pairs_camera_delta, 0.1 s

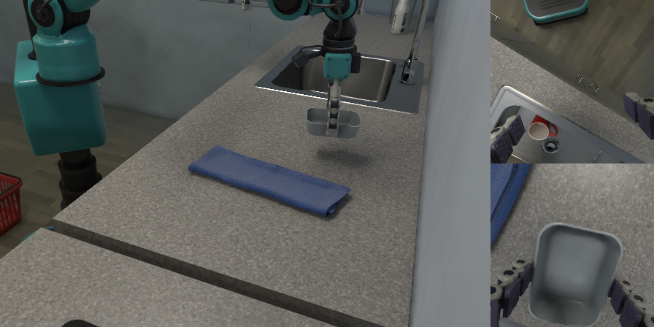R 194 -96 953, 3 86 51, 15 -51 85, 83. L -24 -524 1416, -3 86 52, -39 -49 78, 116. Camera 1405, 3 -86 -52

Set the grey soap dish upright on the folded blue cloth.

R: position x=-51 y=+19 z=-37 rotation rx=-0.6 ry=+5.8 rz=+3.9 grip=-3 | L: position x=+0 y=+0 z=+0
